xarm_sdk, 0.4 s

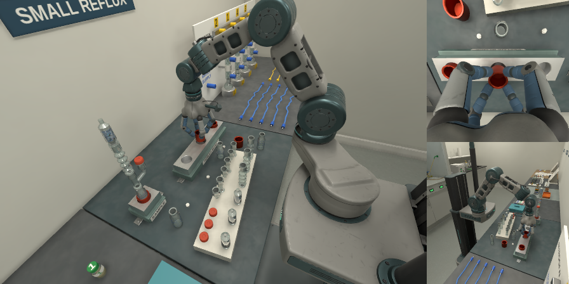R 561 -133 113, 0 0 -100, 70 71 0, 36, tips 0 -27 156, 28 0 156, 0 28 157, -28 0 157. Base. Camera 193 390 604, 38 -65 -66, -89 -45 -7
arm.set_servo_cartesian([560.7, -133.0, 112.6, -180.0, 0.0, 135.4])
arm.set_gripper_position(191)
arm.move_thumb(0.0, -27.0, 156.5)
arm.move_index(27.5, 0.0, 156.5)
arm.move_middle(0.0, 28.1, 156.6)
arm.move_ring(-27.5, 0.0, 156.7)
base.move(0.0, 0.0, 0.0)

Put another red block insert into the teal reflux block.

arm.set_servo_cartesian([559.1, -132.8, 106.2, -180.0, 0.0, 135.9])
arm.set_gripper_position(111)
arm.move_thumb(0.0, -16.0, 152.3)
arm.move_index(9.9, 0.0, 148.5)
arm.move_middle(0.0, 10.4, 148.5)
arm.move_ring(-9.9, 0.0, 148.4)
